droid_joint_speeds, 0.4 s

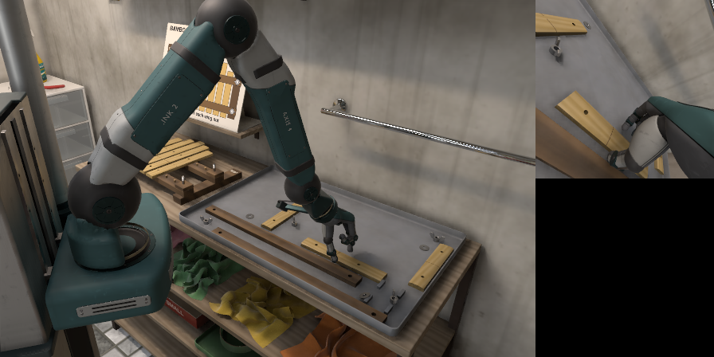R joints -10 35 126 -20 -22, 548 84 29, 10 -21 -97, 89 45 0, 26, tips 15 18 124, 15 75 125, 6 44 75. Torso joints 618. Base. Camera 164 -665 650, 23 86 -46, 97 -26 0

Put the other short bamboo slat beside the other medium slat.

[0.00, 0.07, -0.02, -0.05, 0.00, 0.73, 0.000, 0.000, 0.000, 0.000, 0.000, 0.000, 0.000, 0.000, 0.000, 0.000, 0.000, 0.000, 0.000]
